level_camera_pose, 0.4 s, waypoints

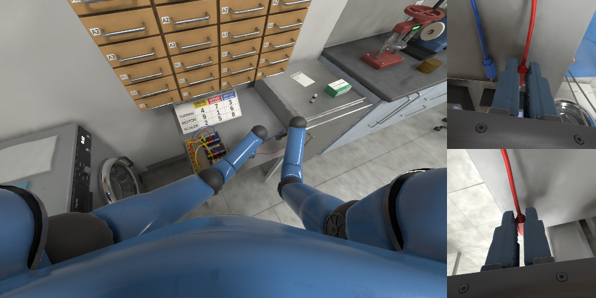R 416 761 476, 30 95 9, -29 0 96, 12. L 103 761 383, -26 96 -8, 29 0 -96, 12. Base. Camera 794, 0 86 50, 100 0 0
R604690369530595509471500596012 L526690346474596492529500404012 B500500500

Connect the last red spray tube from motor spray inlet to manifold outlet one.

R604689369531595510471500596000 L526689346474596492529500404000
